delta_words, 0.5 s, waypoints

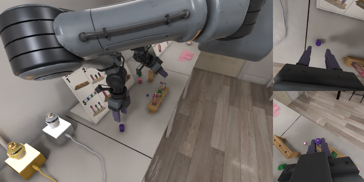R 164 491 750, 68 71 21, 30 0 -96, 20. L -70 527 463, 0 100 0, 46 0 89, 46. Camera 1440, 0 64 77, 100 0 0

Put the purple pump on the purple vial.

R down 14 close 6
